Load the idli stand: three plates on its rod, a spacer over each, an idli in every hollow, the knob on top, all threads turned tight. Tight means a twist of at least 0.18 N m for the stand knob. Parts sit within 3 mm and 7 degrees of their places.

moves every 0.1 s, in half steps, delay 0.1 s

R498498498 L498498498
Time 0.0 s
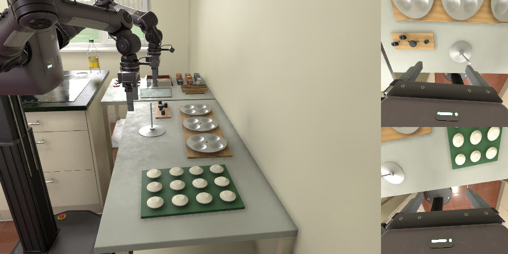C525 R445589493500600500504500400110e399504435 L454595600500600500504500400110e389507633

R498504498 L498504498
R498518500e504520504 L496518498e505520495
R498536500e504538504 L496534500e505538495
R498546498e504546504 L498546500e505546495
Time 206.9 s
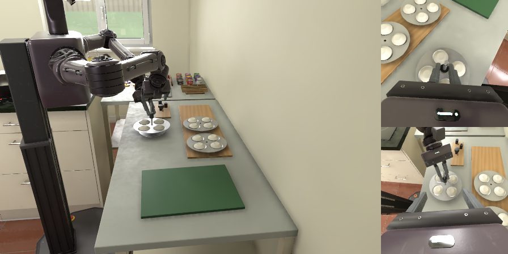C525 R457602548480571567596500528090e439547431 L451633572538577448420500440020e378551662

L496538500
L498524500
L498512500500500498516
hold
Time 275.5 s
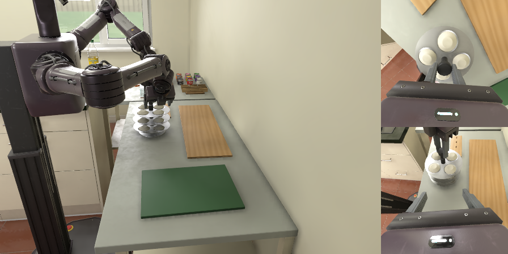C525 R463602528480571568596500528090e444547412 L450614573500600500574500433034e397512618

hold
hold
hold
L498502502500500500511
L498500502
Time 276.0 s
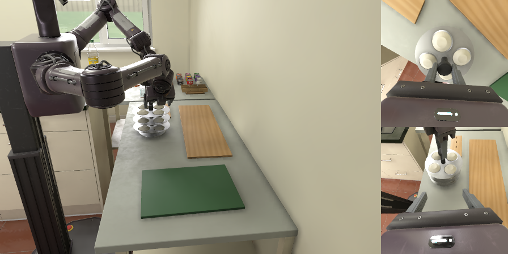C525 R463602527480571568596500528090e444547412 L450614573500600500561500421034e397511617

L498500502500488498500
L498500502500468498500
L496498500500436500500
L496498498500408500500
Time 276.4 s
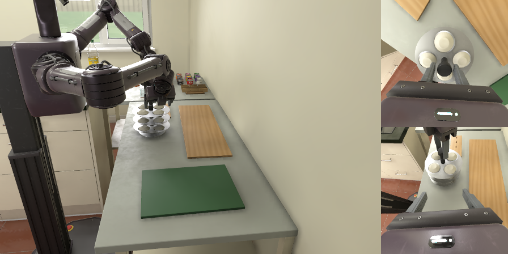C525 R463602528480571568596500528090e444547412 L450614574500600500574500432045e397511618

L496498500500396500500
L496500500500392500500
L498500500500392500500e509516507
L498500500500392500500
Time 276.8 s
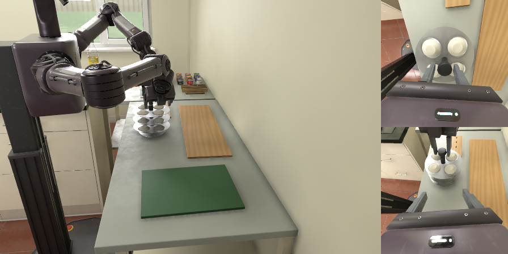C525 R463602528480571568596500528090e444547412 L450614573500600500600500504045e398516621

L498498500500392500500
L496500500500392500500
L496500500500392500500e505516505
L498498500500392500500
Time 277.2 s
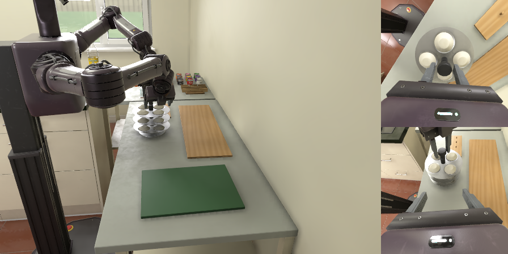C525 R463602528480571568596500528090e444547412 L450614573500600500565500576045e399520623

L498498500500394500500
L498500500500392500500e502500500
L498500500500392500500e502492496
L498498500500392500500
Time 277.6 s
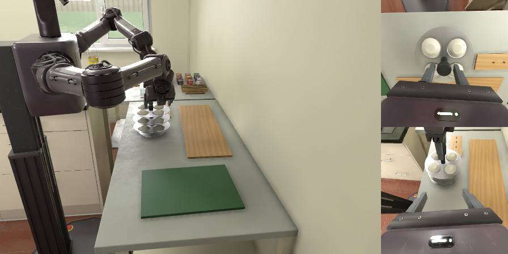C525 R463602528480571568596500528090e444547412 L450614574500600500489500599045e399522624

L496498500500392500500e502502500
L496500500500392500500e501494494
L498500500500392500500
L498498500500392500500e504502498
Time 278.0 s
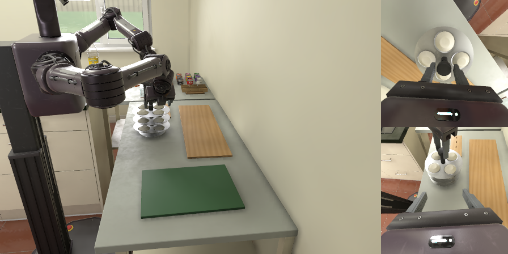C525 R463602528480571568596500528090e444547412 L450614574500600500420500560045e399521623

L498498500500392500500e503494494
L498498498500392500500
L496500500500392500500e504508502
L496500500500392500500e502494496
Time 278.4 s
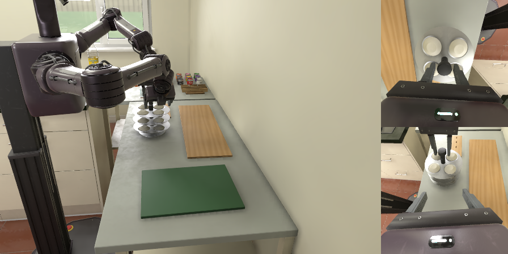C525 R463602528480571568596500528090e444547412 L450614573500600500401500483045e399522624

L498500500500392500500
L498498500500392500500e504504500
L498500500500392500500e501494494
L498498500500392500500
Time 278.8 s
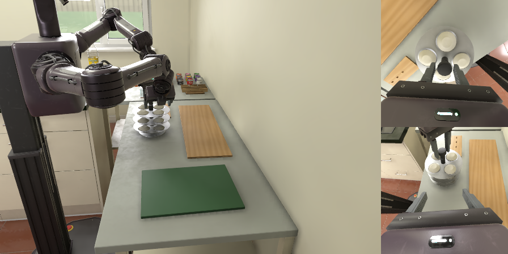C525 R463602528480571568596500528090e444547412 L450614574500600500445500416045e399522624

L496498500500392500500e504510504
L496500500500400500500
L498500500500438500500
hold
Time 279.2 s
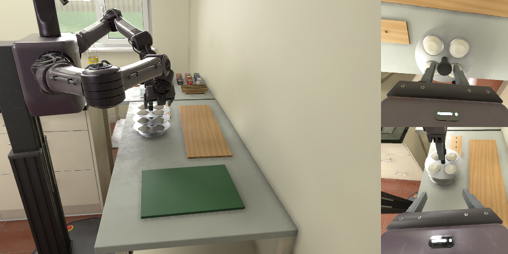C525 R463602528480571568596500528090e444547412 L449614573500600500517500401045e400523624

L498498500
L496498500500500500487
hold
hold
hold
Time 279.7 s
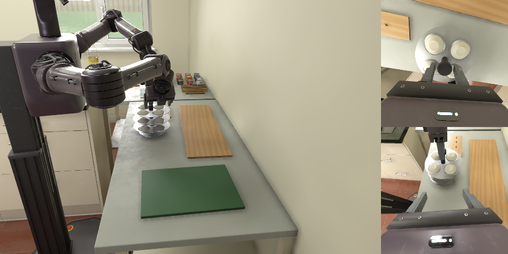C525 R463602528480571568596500528090e444547412 L450614573500600500521500402043e400524624

hold
hold
L498500502500502500490
L498504502500514500500
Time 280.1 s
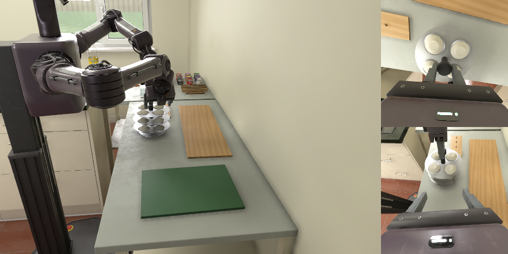C525 R463602528480571568596500528090e444547412 L450614573500600500520500402034e400524624

L498508500500532500500
L498508500500562500500e501492494
L498508502500592500500e499486492
L498508500500606500500e499484492
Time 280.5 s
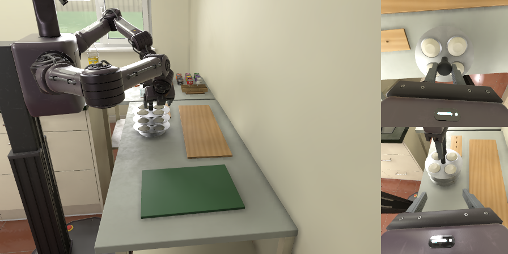C525 R463602528480571568596500528090e444547412 L450614573500600500486500401034e400523624

L498508500500608500500e501486492
L498508500500608500500e501486492
L498508500500608500500e501486490
L498508500500608500500e501486490
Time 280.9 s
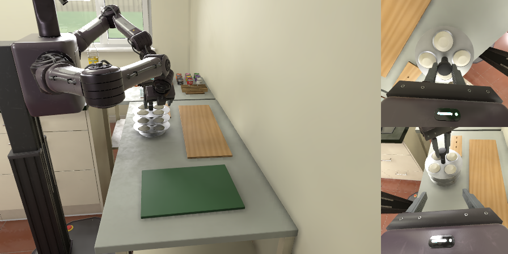C525 R463602528480571568596500528090e444547412 L450614574500600500419500441034e399519622

L498508500500608500500e501486488
L496508500500608500500e501484488
L496508500500608500500e501484488
L496508500500608500500e503490490
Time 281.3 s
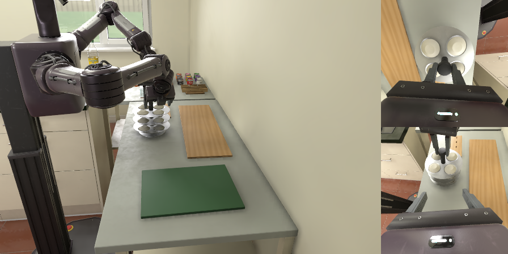C525 R463602528480571568596500528090e444547412 L450614574500600500402500517034e398515620

L496508500500608500500e506504497
L496508500500608500500
L496508500500608500500e506504499
L496508500500608500500e506506501
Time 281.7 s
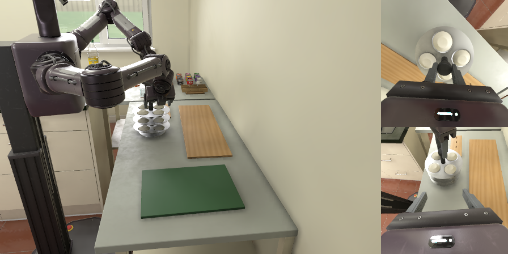C525 R463602528480571568596500528090e444547412 L450614573500600500444500583034e398513619

L496508500500608500500e504498496
L496508500500608500500e504506500
L496508500500608500500e504506502
L496508500500608500500e504500498
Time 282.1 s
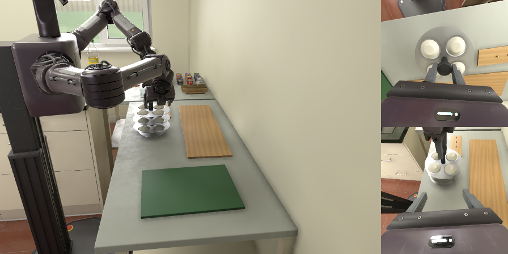C525 R463602527480571568596500528090e444547412 L450614573500600500521500598034e398513618

L496508500500608500500e506506501
L496508502500608500500
L496506502500608500500e506508501
L496506502500608500500
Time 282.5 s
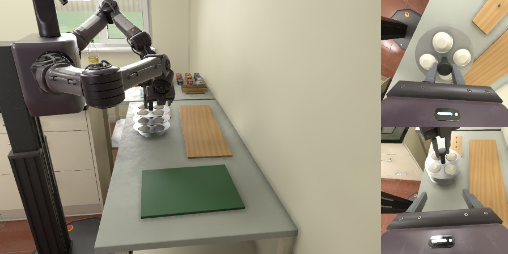C525 R463602527480571568596500528090e444547412 L450614573500600500585500552034e398513618

L496506502500608500500e504500498
L496506502500608500500e506508501
L496506502500608500500
L496506502500608500500
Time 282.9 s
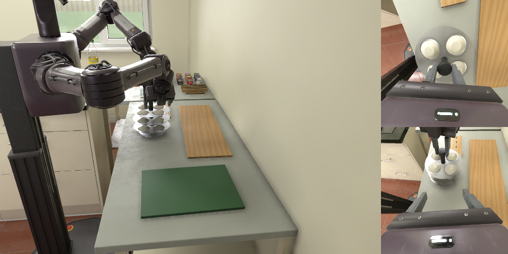C525 R463602527480571568596500528090e444547412 L450614573500600500597500475034e398514619

L496506502500600500500
L498506502500564500500
hold
hold
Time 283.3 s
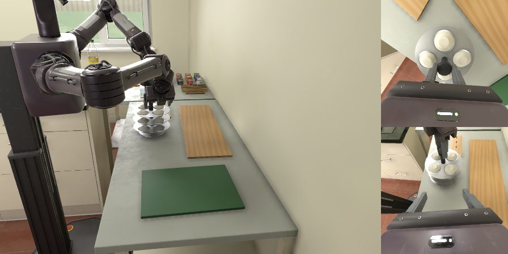C525 R463602527480571568596500528090e444547412 L450614573500600500567500426034e398511617

hold
L498502502500500498511
L498500502
L498500502500488500500
L498500502500468500500
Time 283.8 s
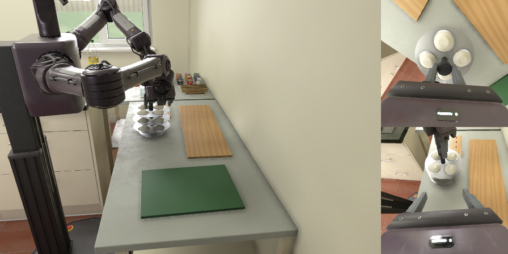C525 R463602527480571568596500528090e444547412 L450614573500600500568500426034e397511617

L498500502500438500500
L496500500500410500500e505514509
L496498500500398498500
L496498500500398500500
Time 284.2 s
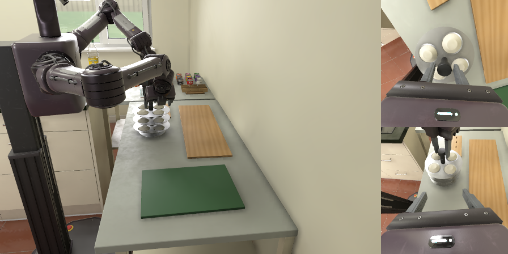C525 R463602528480571568596500528090e444547412 L450614574500600500596500471045e398513619

L496500500500398500500
L498500500500396500500e507518507
L498500500500396500500
L498500500500396500500
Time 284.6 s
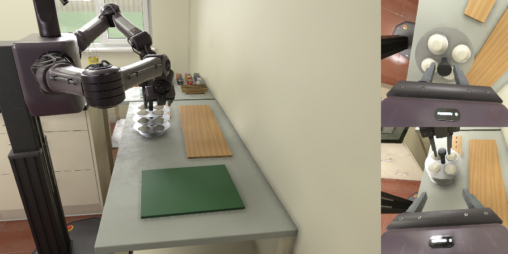C525 R463602528480571568596500528090e444547412 L450614574500600500588500547045e398517621

L498498500500396500500
L496498500500396500500e505514505
L498500500500396500500
L498500500500396500500
